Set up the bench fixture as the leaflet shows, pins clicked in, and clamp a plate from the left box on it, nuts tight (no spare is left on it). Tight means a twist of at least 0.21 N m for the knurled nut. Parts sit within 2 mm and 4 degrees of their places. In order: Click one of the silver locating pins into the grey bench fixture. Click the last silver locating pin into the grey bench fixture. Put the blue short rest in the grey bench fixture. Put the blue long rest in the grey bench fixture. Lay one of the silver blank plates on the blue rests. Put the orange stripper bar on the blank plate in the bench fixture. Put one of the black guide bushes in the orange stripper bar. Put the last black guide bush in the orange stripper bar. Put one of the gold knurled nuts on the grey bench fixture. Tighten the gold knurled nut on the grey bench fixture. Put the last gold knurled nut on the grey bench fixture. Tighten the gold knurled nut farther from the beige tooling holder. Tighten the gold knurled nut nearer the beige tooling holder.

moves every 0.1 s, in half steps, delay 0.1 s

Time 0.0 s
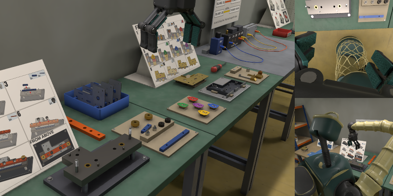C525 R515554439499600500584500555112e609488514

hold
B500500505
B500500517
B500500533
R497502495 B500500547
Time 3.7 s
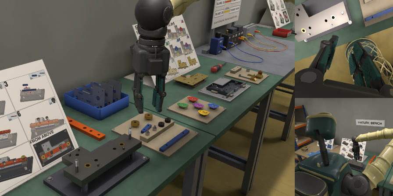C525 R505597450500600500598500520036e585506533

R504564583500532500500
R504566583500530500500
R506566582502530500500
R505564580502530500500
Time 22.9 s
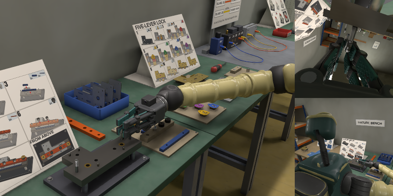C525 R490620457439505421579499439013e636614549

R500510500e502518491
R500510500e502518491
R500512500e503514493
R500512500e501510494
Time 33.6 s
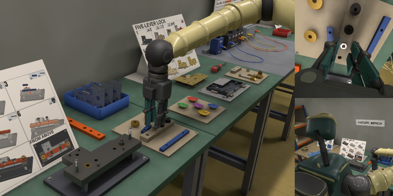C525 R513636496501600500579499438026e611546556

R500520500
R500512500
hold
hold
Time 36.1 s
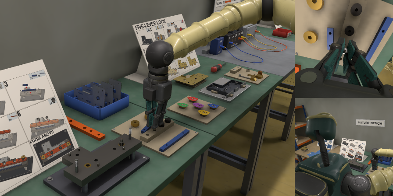C525 R513632496499600500580500439009e612543556

R453440456500484498500
R438450441502482498500
R434460431502482500500
R435470427500482500500e419488461
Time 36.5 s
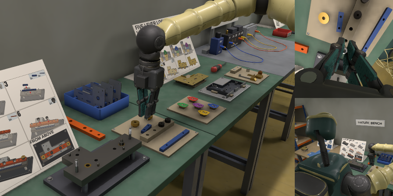C525 R502620485501600500586499450009e597537550

R437476425500482502500e421496458
R438484420500482502500e420498454
R441490418500482500500
R443494415500482500500
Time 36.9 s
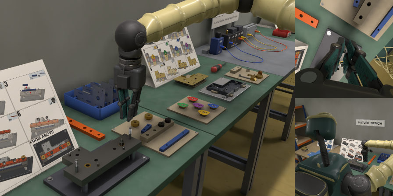C525 R488615469501600500592499462009e579536539

R445498415500482502500
R448502412500480502500
R452506409500482502500e429514440
R456512409500482500500e433518440
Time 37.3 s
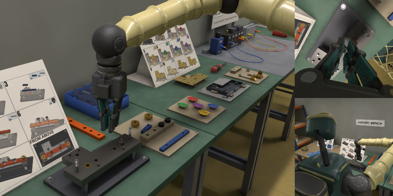C525 R476615450501600501597499475009e562537526

R461518412498482500500
R469520423498488502500
R478522437500494502500
R487522464
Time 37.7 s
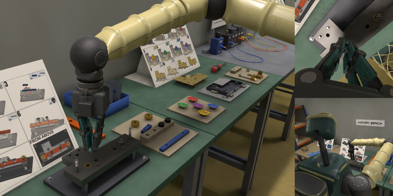C525 R468619432501600501599499486009e550540514

R495520487
hold
R502502500
hold
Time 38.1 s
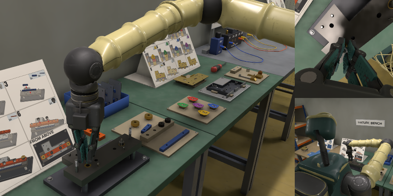C525 R467623429500600501599500486009e549541512

hold
R500502500
R502504500
R502508498498500502500
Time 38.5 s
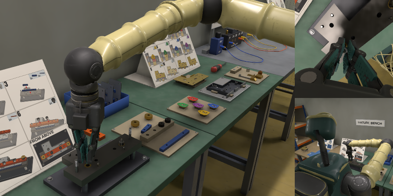C525 R467623428501600501599500486009e549541512

R500510498
R500510500
R500510500
R500510500
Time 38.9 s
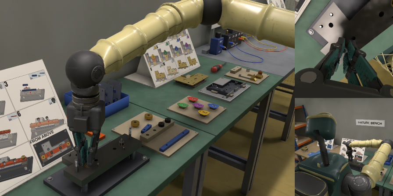C525 R467625428500600500599500486009e549543513

R500510500
R500508500
R500508500
R500510500
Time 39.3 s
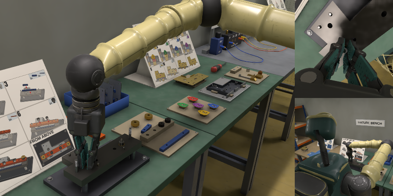C525 R467627428500600500599500486009e549544513

R500510500
R500514500
R500500500
hold
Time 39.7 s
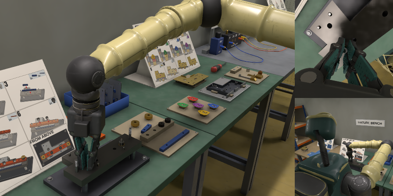C525 R467628428499600500599501486009e549544513

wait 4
R500498500
hold
hold
R500496500
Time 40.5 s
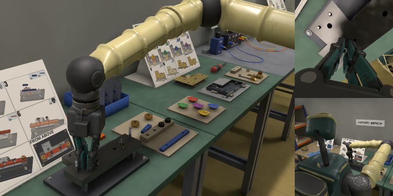C525 R467628428499600500599501486009e549544513

hold
R500500500
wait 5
R500500500502500500515
R500500500502498500507
hold
R500500500500500500500
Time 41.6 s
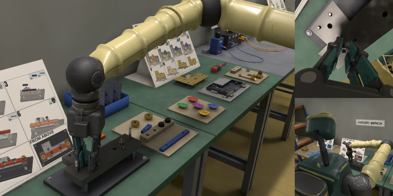C525 R467628428500600501599500487016e549543512

R502498500
R502486500
R500470498
R500450498500498500500
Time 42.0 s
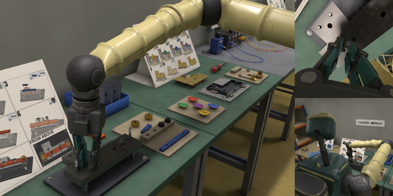C525 R467624428499600500599501487016e549542512

R503440504500494500500
R511442524500484500500
R519454545500476500500
R529472566500468500500
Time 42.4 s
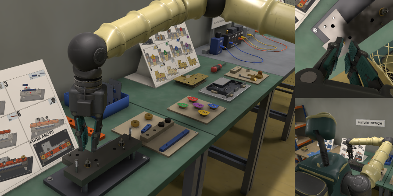C525 R470613433499600500600501498016e554535517

R536488579500464498540
R537502585500464498540
R537510585500464500540e560516560
R539516584502464500532e562518557
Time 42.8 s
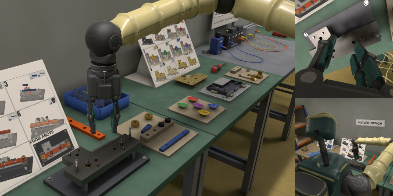C525 R478612451499600500597501525061e567536530

R538518582502464500500e561516551
R538520580500464498500
R536522583500464498500
R536526583500464500500
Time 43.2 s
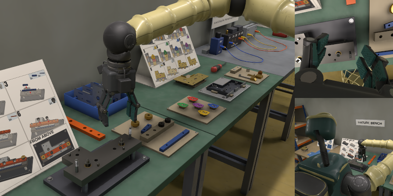C525 R486617469499600500586501551074e581540541

R538528580502464500500
R537530578502464500500
R535532577500466500500e562524535
R535534577500466500500e559526531
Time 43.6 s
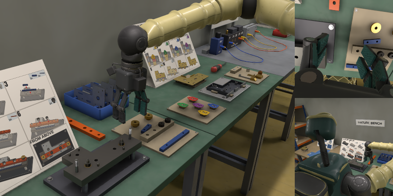C525 R494623487499600500569501572074e595544550

R537538574500464500500e561522529
R534542569502464500500e551522523
R527544558502470500500
R517538535500480500500
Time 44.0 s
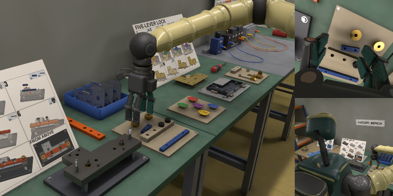C525 R501632502499600500548500588074e606549555

R507530515500490500500
R501514504502496500500
hold
hold
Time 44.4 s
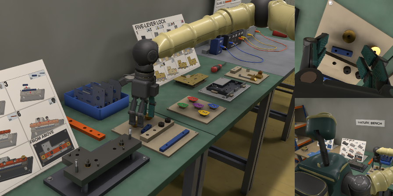C525 R502636504499600500544500590074e607550555

hold
R500508500500500500494
R500516498
R502524498
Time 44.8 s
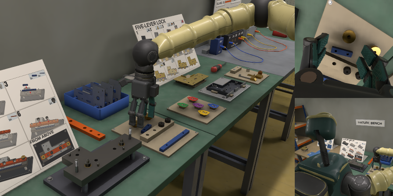C525 R502638504499600500544500590068e607551555

R502526500
R500524500
R500518500
hold
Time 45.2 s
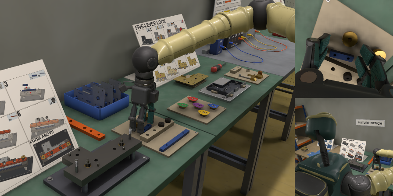C525 R502643504500600500544500590068e606553555

R500502498
R500500498498500500497
hold
hold
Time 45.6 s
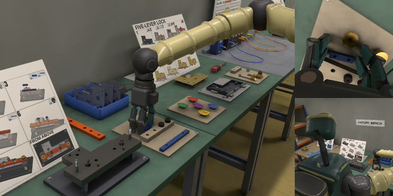C525 R502644504499600500544501590065e607554555

R500498500502500500460
R500498500502500500460
R500498498500500500460
R500500500500500500490
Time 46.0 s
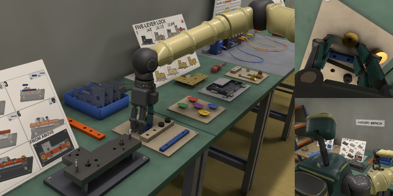C525 R502644504500600500544500590055e606553555

R500500500500500500490
R500500498500500500490
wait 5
R500486500
R500472498
R492458489e498484498
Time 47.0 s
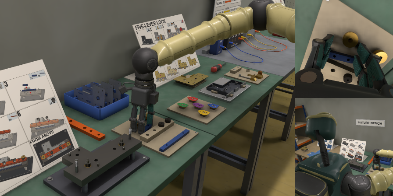C525 R502642504499600500544500590055e607552555

R481450477500502500500e480484492
R463450456500506498500e456484482
R445456435500508498500
R439468424502506500500
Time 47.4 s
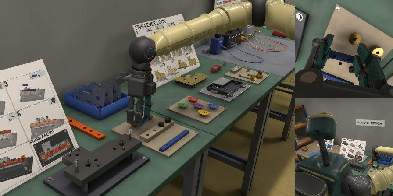C525 R497632497500600500546500589055e598548551

R436470423500506502500
R438476422500508500500
R436478423500508500500e421494452
R434480421500506502500e423502450
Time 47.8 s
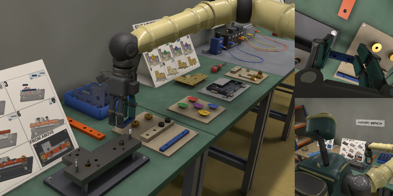C525 R483626480500600500551500586055e580545541

R436484421500506502500e427498447
R436486421500508502500e425494441
R436486421500508502500e427500439
R433488419500508500500e431502436
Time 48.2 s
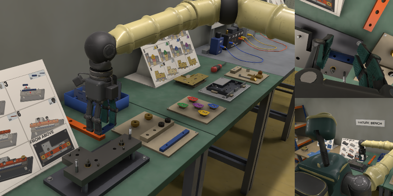C525 R468622463500600501556499583055e564545529

R436494421500508500500e434500433
R446502431500506502500
R457508445500504502500
R473514466
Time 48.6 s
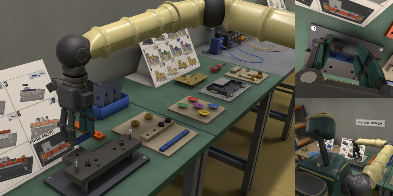C525 R455621447500600501560499580055e551546515

R489518486
R498512498
hold
hold
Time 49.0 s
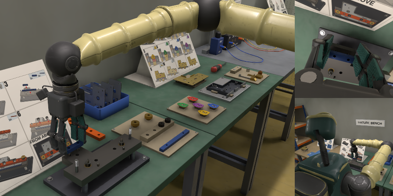C525 R453624444500600501561500580055e549547513

hold
R500500500
R502504500500502500500
R502508500
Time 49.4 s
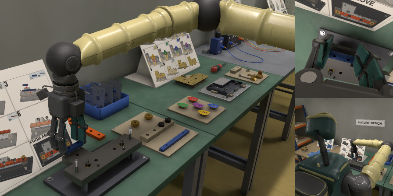C525 R453625444500600501561500579055e549547513

R500510500
R500508500
R500508498
R500508498
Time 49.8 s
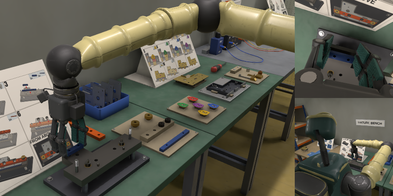C525 R453627444500600501561500579055e549548513

R500508500
R500508500
hold
hold
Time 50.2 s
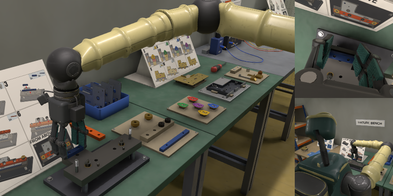C525 R453628444500600500561500579055e549549513

R500500500
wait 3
R500500500500500500514
R500500500500500500508
hold
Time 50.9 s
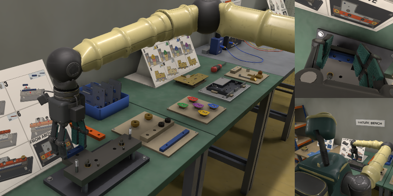C525 R453628444500600500561500579070e549549513

R502500498
hold
hold
R500494500500502500500
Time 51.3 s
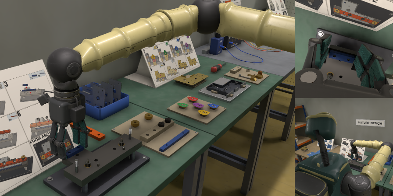C525 R453628444500600500561500579064e549549513

R500482500
R507468505500508500500
R523454514500522500500
R541450525500532500500
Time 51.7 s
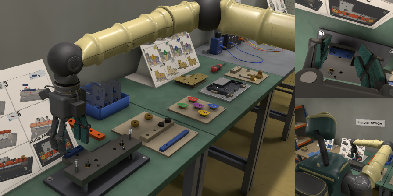C525 R455622445499600500568500574064e551545515

R557458532500536500500
R564470537500536500472
R568480538500536498500
R571486539500536498500
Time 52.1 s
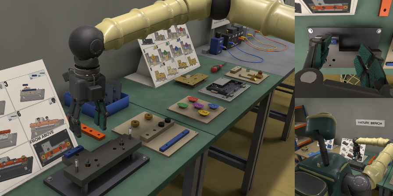C525 R468615453499600501585501553045e562538526

R571492539500536498500e558490550
R571496539500536498500e560496549
R571500539500536498500
R571502539500538498500
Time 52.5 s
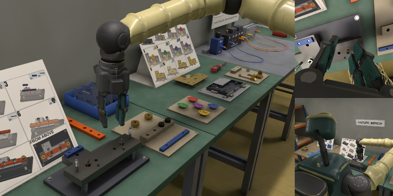C525 R484613461499600501596501527036e575536537

R570506537500538498500
R572510537500536498500
R570512537500536498500
R570514537500536498500e566506536
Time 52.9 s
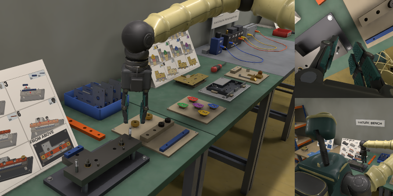C525 R499615470499600501600501499036e590535546

R570518537500536498500e566512534
R568522538500536498500e565514532
R566524536500536498500
R566530534500536498500
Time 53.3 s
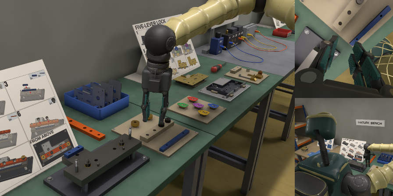C525 R515620478500600500596500472036e605537553

R563536533502536498500
R559542529502536500500
R552552525500536500500
R538554517500532498500e535532514
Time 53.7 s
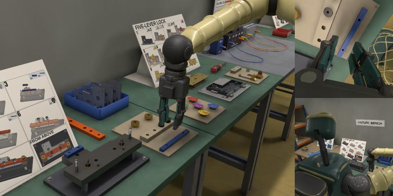C525 R527629485500600501585501447036e617541558

R520544510500520498500
R505528503500510500500
R500512500
hold
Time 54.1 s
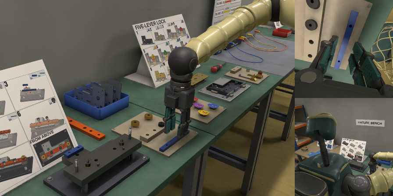C525 R530636486500600500579500438036e619545559

hold
R500506498500500500493
R500514498
R500522500
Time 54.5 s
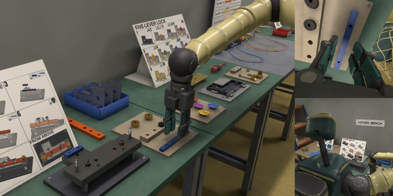C525 R530638486500600500579500438028e619546559

R500526500
R500524500
R500516500
R500508498
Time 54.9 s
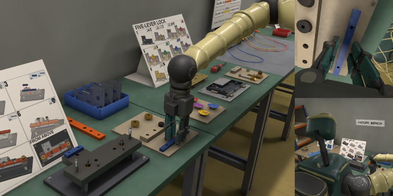C525 R530643486500600500579500438029e618548559

hold
hold
R500500500500500500496
hold
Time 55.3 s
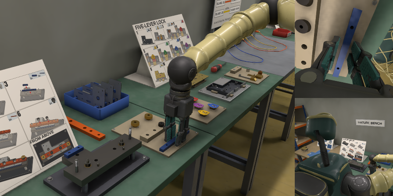C525 R530643486500600500579500438028e618548559

R500500500500500500472
hold
hold
hold
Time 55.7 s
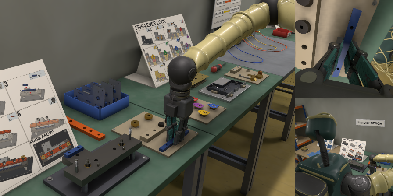C525 R530643486500600500579500438015e618548559

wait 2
R500486498
R497472494
R486456478e482484493
R472446459e459480486
